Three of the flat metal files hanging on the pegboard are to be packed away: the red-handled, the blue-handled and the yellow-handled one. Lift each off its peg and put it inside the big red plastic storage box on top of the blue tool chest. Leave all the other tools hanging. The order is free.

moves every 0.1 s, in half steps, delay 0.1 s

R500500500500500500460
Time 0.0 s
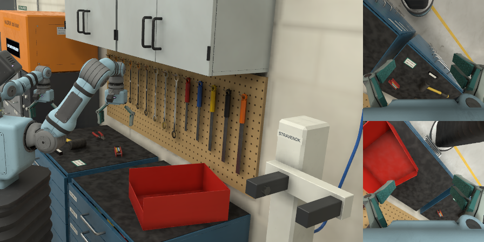C516 R438624667500600500402500520120e428562608 L338644744500600500402500520120e313597690

R508500503504502498460
R519500506509502495460
R537498512515506490460
R555498516522508484474
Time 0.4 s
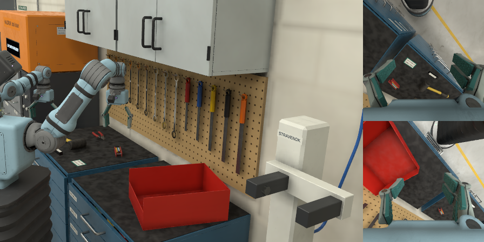C516 R441624668502600504402501521079e430563607 L338644744500600500402500520120e313598690

R566496521528510481500
R576494524532510479500
R576492526533510477500
R575492528531512477500
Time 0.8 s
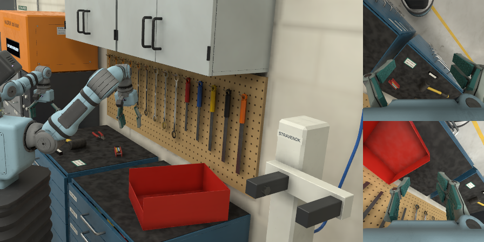C516 R455624672515596523405508529064e437569601 L338644744500600500402500520120e313598691

R571494528531512477500
R571496530533512477500
R571496532533512475500
R571496530533512475500
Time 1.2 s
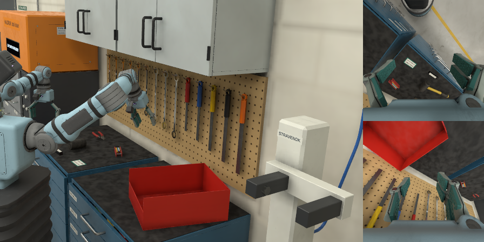C516 R470623678531586541409514539064e445579595 L338644744500600500402500520120e313598691

R571494528533512477500
R573494532533514477500
R569494534531514477500
R565492535533514475500
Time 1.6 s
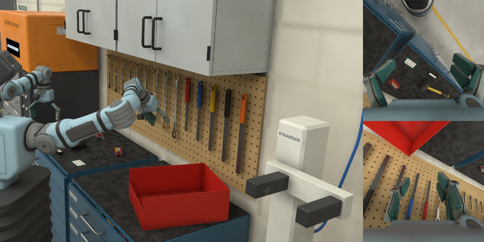C516 R486622685548567556416518551064e455596594 L339644744500600500402500520120e313598691

R563490533533514475500
R561488529533514477500
R559488527533514477500
R542490521524510482500
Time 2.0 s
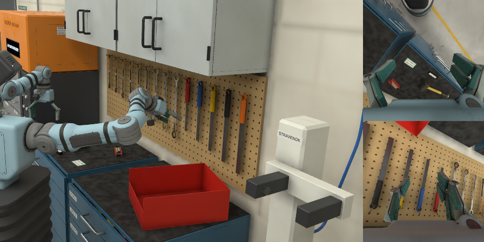C516 R498620690561549563423518561064e459608596 L338644744500600500402500520120e313598690

R519494512
hold
hold
hold
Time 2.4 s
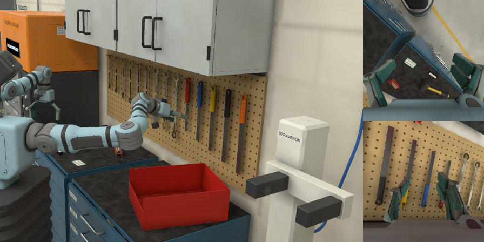C516 R502620692565540564426518565064e460613598 L339644744500600500402500520120e313598690

hold
hold
R523500509513506491500e506550515
R544496519524510484500e507580525
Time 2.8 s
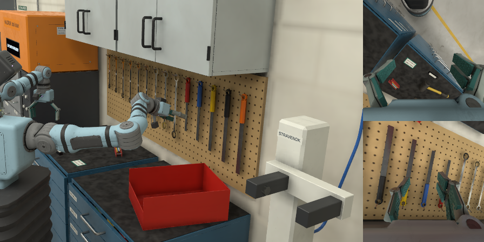C516 R503619692567537564427517566064e460617599 L338643744500600500402500520120e313598691

R558494524530512481500e502598538 L500500500
R560490525530514479500e495596546
R552492522530514479500e491586545
R546490517530514479500e488570541
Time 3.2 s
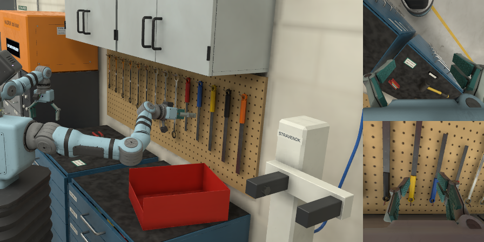C516 R515618697576515564435512575064e460634607 L339643744500600500402500520120e313597690

R541492512528514479500
R537490510526514481500
R533492512524514482500
R531494513524514482500
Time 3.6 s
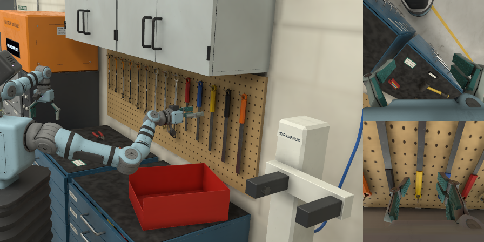C516 R523616699582494558443506582064e457646616 L338643744500600500402500520120e313597690

R527496515522512484500
R525496513520510486500
R517494508515508488500
R510494505509506491500
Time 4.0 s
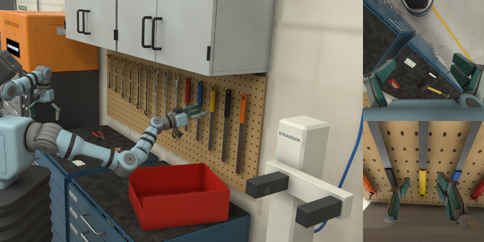C516 R528615702584479550449500586064e453651625 L339644744500600500402500520120e313597690

hold
hold
hold
hold
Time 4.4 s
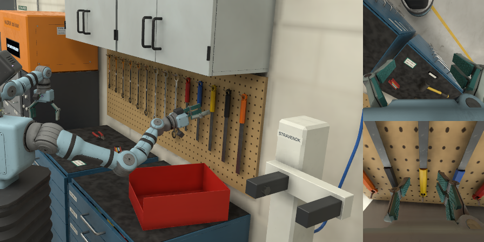C516 R529615702584477549450500586064e452652627 L338644744500600500402500520120e313598690

R513496505500498500472
R525490511500496500500
R531486515502494500500
R533488516
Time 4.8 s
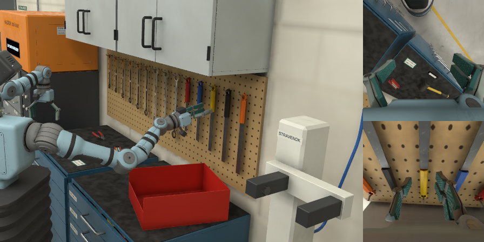C516 R532614703583477550448500586048e452650629 L338644744500600500402500520120e313597690

R531488515500496502500
R527490513500496502500
R517492510500496500500
R511494507500496500464
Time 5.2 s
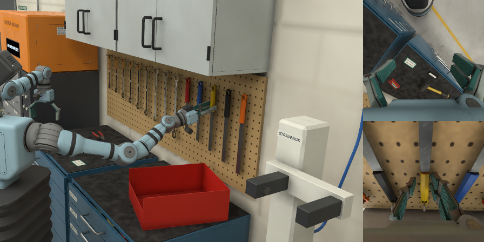C516 R539611707582477553446499584036e451644637 L339644744500600500402500520120e313597690

R506496505
hold
hold
hold
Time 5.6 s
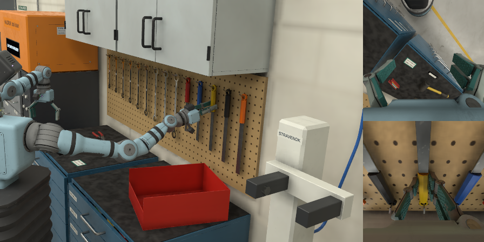C516 R540611707581477554445499583023e451643638 L338644744500600500402500520120e313597690

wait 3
R498496498
R494490495
R489488491500502500500
R483490486
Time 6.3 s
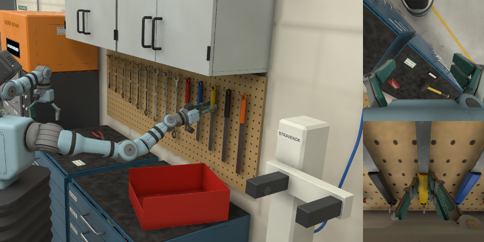C516 R539610707581478554445499583023e452644637 L339644744500600500402500520120e313598690

R478490484
R476488481
R472482479
R468480478
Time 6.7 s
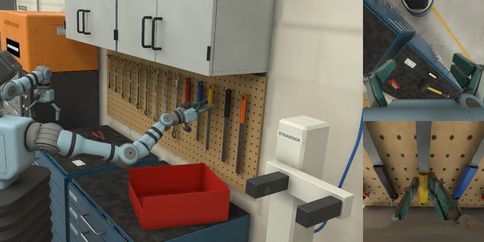C516 R535609704582478553446499584023e453646630 L339644744500600500402500520120e313598690

R468490478495500506500
R470506479493502513500
R478528478487504523500
R486544476485504529500
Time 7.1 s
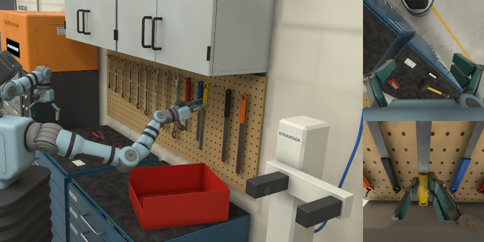C516 R529608699584485553447499584023e455646622 L339644744500600500402500520120e313598690

R491554473483506530500
R493558471482506532500
R497562472482506532500
R497560474483506530500
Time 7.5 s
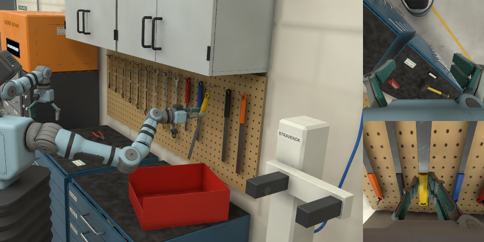C516 R526620694586510550450497587023e457643617 L339644744500600500402500520120e313598690

R496550479487504525500
R496536485490504517500
R497518492495502510500
hold
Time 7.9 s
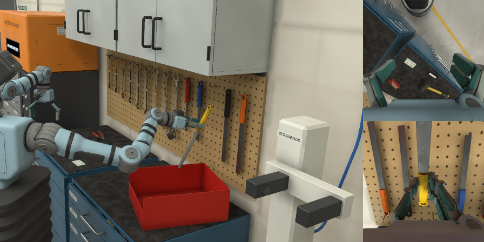C516 R526629690585527546453497588023e458642615 L339644744500600500402500520120e313598690

R498498500
hold
R498500498
R497508494497502506500
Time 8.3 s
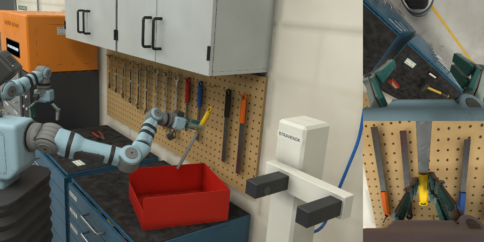C516 R526630690585528546453496588023e458642615 L339644744500600500402500520120e313598690

R496520485493502511500
R494538477488504521500
R493554471485506527500
R490564465482508532500
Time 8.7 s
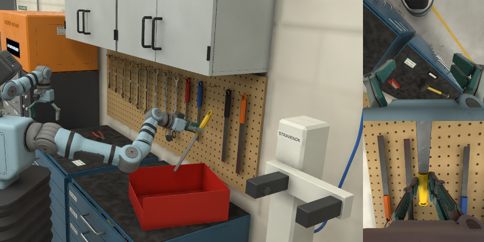C516 R525636687582539542456497590023e458641613 L339644744500600500402500520120e313598690

R488568461480508534500
R488570459480508536500
R491574457480508538500
R489574457482506536500
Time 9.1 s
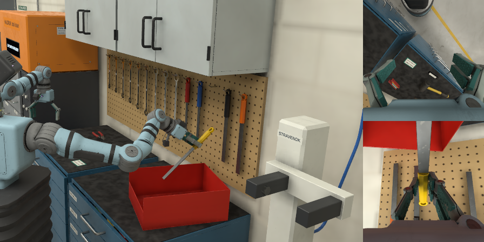C516 R523648680574559533460498592023e459640612 L339644744500600500402500520120e313598690

R485576456482506536500
R483576452482508536500
R481578450482508538500
R486580446482506536500
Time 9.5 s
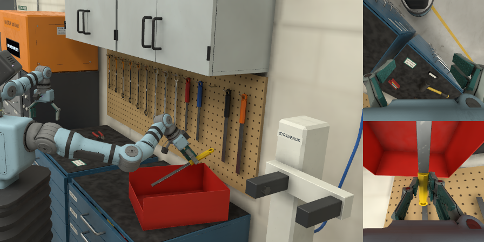C516 R521664672557579522465499594023e459640612 L339644744500600500402500520120e313598690

R490584441482506534500
R497586433487506531500
R504590430489506529500
R511590435493506523500
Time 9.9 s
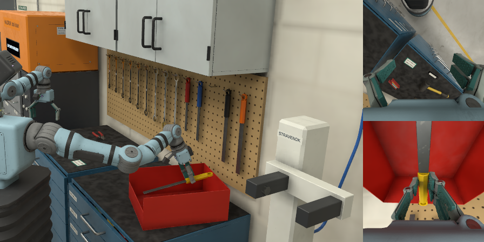C516 R519684658534594510469501595023e458641610 L339644744500600500402500520120e313598690

R512592445496504518500
R510582463497504508500
R506570479498502502500
R503546492
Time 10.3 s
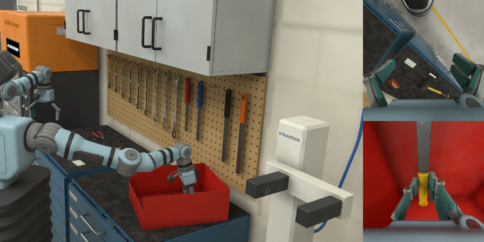C516 R521702648522597508471499596023e457646612 L339643744500600500402500520120e313597690

R500526498498500500515
R500508500498500500513
R500502500
hold
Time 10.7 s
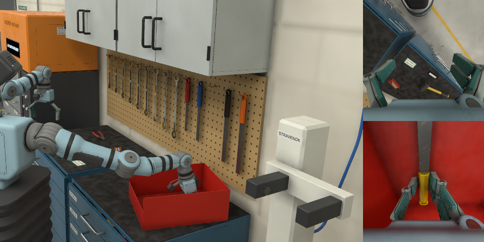C516 R521707647522597507471500596036e456647615 L339644744500600500402500520120e313597690

R500500500
hold
hold
hold
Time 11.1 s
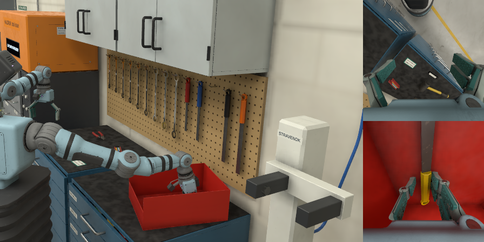C516 R522708647522597506471500596036e456647615 L339644744500600500402500520120e313598690

R502482502502500498500
R508462505
R510434515503498494500
R511416529505498488518
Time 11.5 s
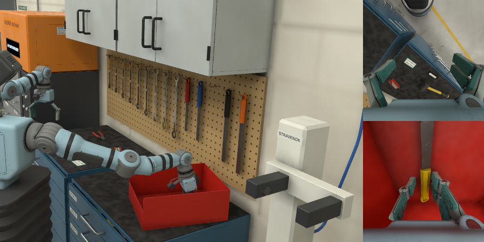C516 R523703648523597507471500596036e457645614 L339644744500600500402500520120e313598690

R511410547508496481500
R513410564511496475500
R512416574513494471500
R510422576515494469500
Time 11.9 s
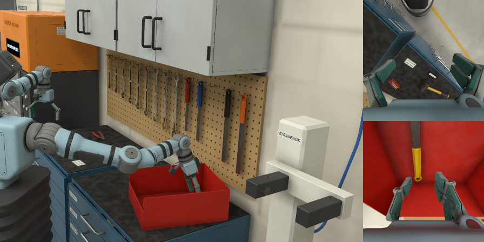C516 R525684658537592513469499595054e458642614 L338643744500600500402500520120e313598690

R506424577518494466500
R504426575518494466500
R504430571518492466500
R502430571520492466500
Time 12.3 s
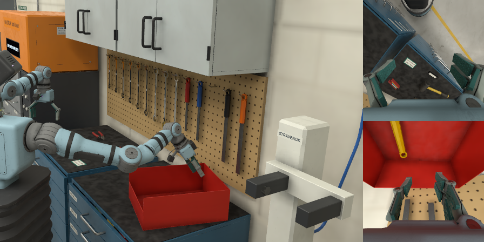C516 R527669673556579524465497593054e457643617 L339644744500600500402500520120e313598690

R496432572520492466500
R490430571520494464500
R489430569518494464500
R489432567518494464500
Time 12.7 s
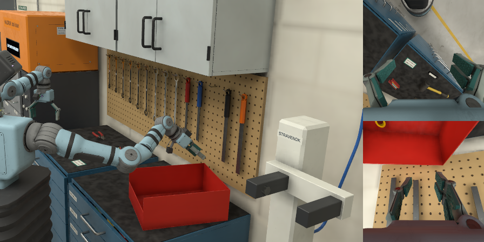C516 R526655687572560535460495591054e455647623 L339644744500600500402500520120e313598690

R487434565518492464500
R483434565520492464500
R479434560520492464500
R478434556520494466500
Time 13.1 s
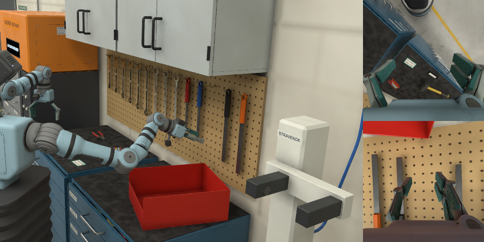C516 R524642700582537544455495589054e452651630 L339644744500600500402500520120e313598690

R478436552518494464500
R476434552518494464500
R474430552518492464500
R472426551518492466500
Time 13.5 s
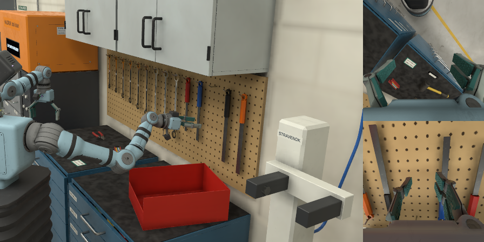C516 R520629711586511550450497587054e447653637 L339644744500600500402500520120e313597690

R473430545518492468500
R474438539518494468500
R479456528513494475500
R484472516508496485500
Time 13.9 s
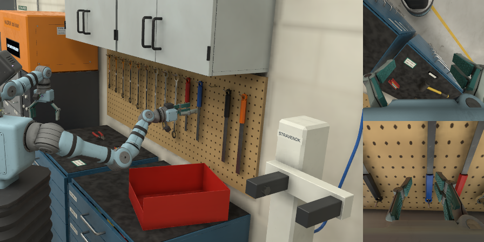C516 R515615719584487553446499584054e443654644 L338644744500600500402500520120e313597690

R491486507503498492500
hold
hold
hold
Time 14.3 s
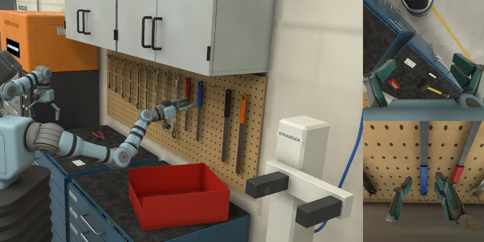C516 R514613721582482554445500584054e443654645 L339644744500600500402500520120e313598690

R511496509500498500482
R522492518
R529488525
R531488528
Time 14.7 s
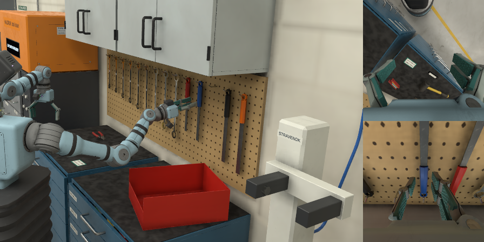C516 R517612723582482554445500583036e442652647 L338643744500600500402500520120e313598690

R530492523
R524494519
R517496512
R511496507500500502464
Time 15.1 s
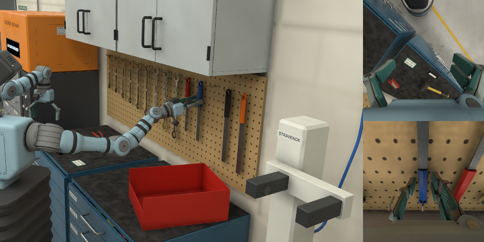C516 R524610728582482554445500583036e441642654 L339644744500600500402500520120e313597690

R508498505
R504500502500500500500
hold
hold
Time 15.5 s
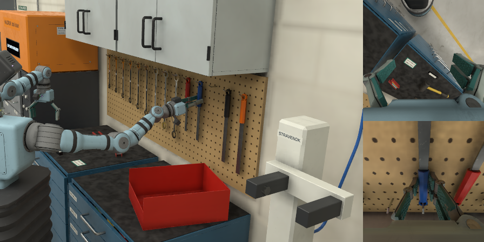C516 R525610729582482554445500583023e441640655 L338643744500600500402500520120e313597690

hold
hold
R496496500
R494492497
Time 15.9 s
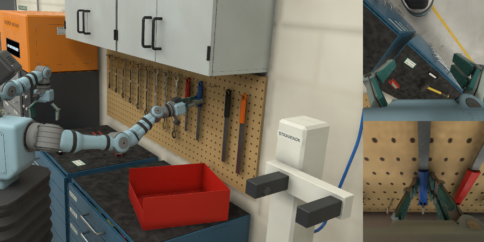C516 R525610729582482554445499583023e441640655 L338644744500600500402500520120e313598690

R487490493
R481490486
R478490484
R478486484
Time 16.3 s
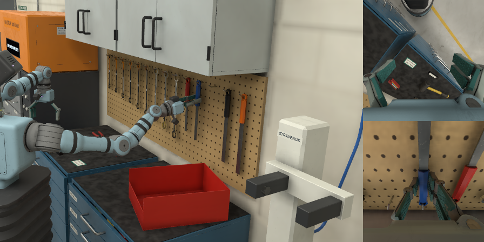C516 R522609727582483555445499583023e441643653 L339644744500600500402500520120e313598690

R474480483
R468480480500502500500
R469492471497502508500
R476510463493502513500
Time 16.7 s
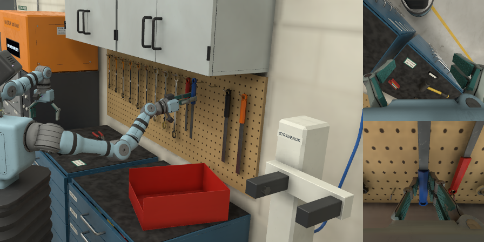C516 R516606723583485554445499584023e442648649 L339644744500600500402500520120e313598690

R487532456489504523500
R497548453485506529500
R503558452482506532500
R509562455482506532500
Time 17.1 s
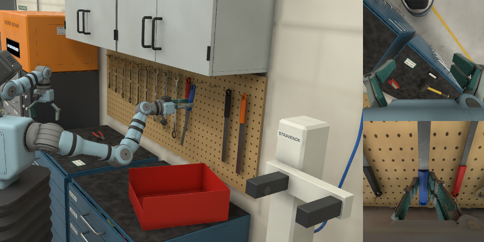C516 R513613715585502553447497585023e445650644 L338644744500600500402500520120e313598690

R511562455482506532500
R513562453482506532500
R509562455482506532500
R509562457482506532500
